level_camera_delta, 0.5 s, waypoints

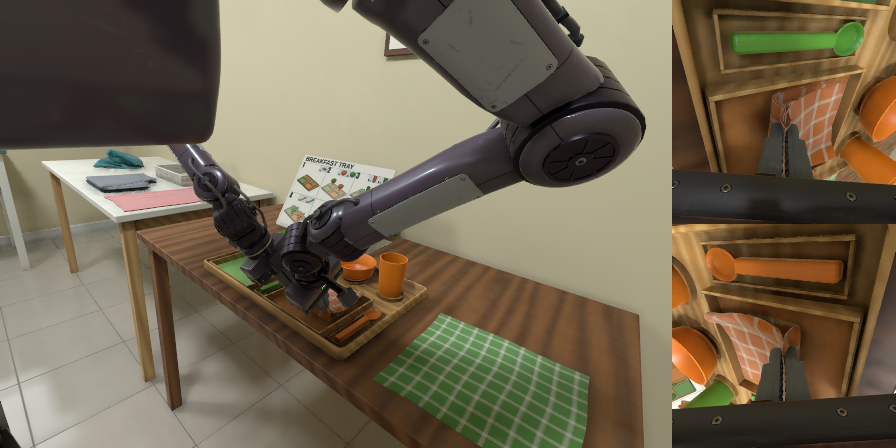R -5 370 588, 16 82 55, -56 53 -63, 3. L -72 369 648, 53 82 22, 55 -54 64, 3. Base. Camera 415, 2 31 95, 100 -7 0

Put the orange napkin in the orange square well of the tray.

R491512489501500500497 L489511488501500499497 B500500500
